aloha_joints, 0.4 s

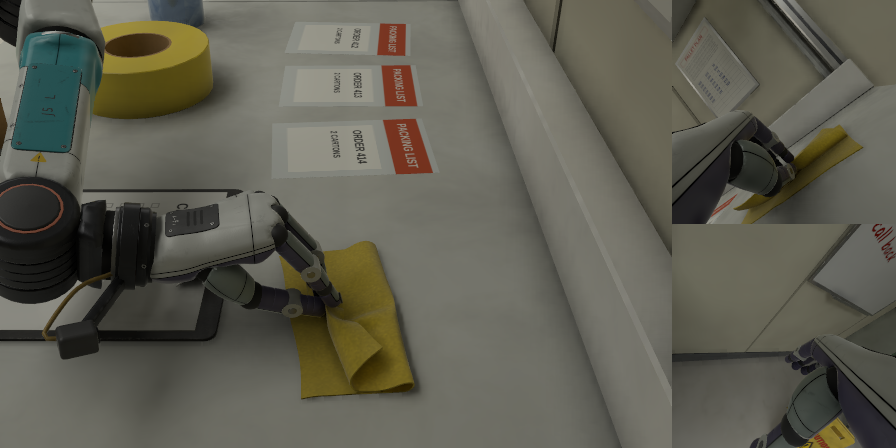R joints 112 13 -95 91 -110 81 -99, 577 77 1056, 0 0 -100, 100 0 0, 93, tips 15 -10 122, 21 103 119, 4 105 123, -13 105 119, -28 101 98. L joints 48 74 -66 111 -8 -89 106, 529 516 903, 39 54 -74, -43 -61 -67, 0, tips 17 -46 122, 21 -60 122, 4 -50 124, -12 -49 120, -28 -51 106. Torso joints 353. Camera 893 187 1307, -59 58 -56, 70 71 -1
[0.845, 1.288, -1.159, 1.943, -0.146, -1.556, 1.846, 0.00, 0.017, -0.046, 0.122, 0.021, -0.060, 0.122, 0.004, -0.050, 0.124, -0.012, -0.049, 0.120, -0.028, -0.051, 0.106, 1.955, 0.219, -1.658, 1.586, -1.917, 1.420, -1.733, 1.00, 0.015, -0.010, 0.122, 0.021, 0.103, 0.119, 0.004, 0.105, 0.123, -0.013, 0.105, 0.119, -0.028, 0.101, 0.098, 0.353]

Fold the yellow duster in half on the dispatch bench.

[0.847, 1.293, -1.154, 1.965, -0.141, -1.572, 1.838, 0.01, 0.015, -0.040, 0.122, 0.021, -0.058, 0.122, 0.004, -0.056, 0.124, -0.012, -0.055, 0.119, -0.028, -0.058, 0.108, 1.955, 0.219, -1.658, 1.586, -1.917, 1.420, -1.733, 1.00, 0.015, -0.010, 0.122, 0.021, 0.103, 0.119, 0.004, 0.105, 0.123, -0.013, 0.105, 0.119, -0.028, 0.101, 0.098, 0.353]
